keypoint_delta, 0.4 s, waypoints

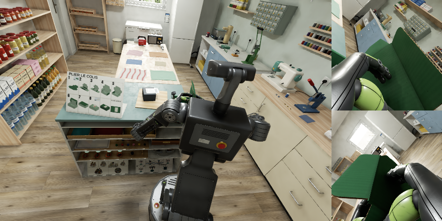R 296 667 994, -87 1 50, 50 0 87, 96, tips 15 -15 121, 22 106 124, 3 106 125, -13 107 122, -28 104 102. L 291 667 1013, 100 -1 7, 7 0 -100, 67, tips 15 11 123, 21 -71 126, 4 -71 126, -17 -142 101, -37 -122 87. Base. Camera 1701, 8 63 77, 99 -12 0

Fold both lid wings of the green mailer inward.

R502499512502499507500499498t500507502i499499500m501500500r500499500l500500500 L501501496501500491500499508t504508497i500500500m500500500r500501501l500500500 B500500500
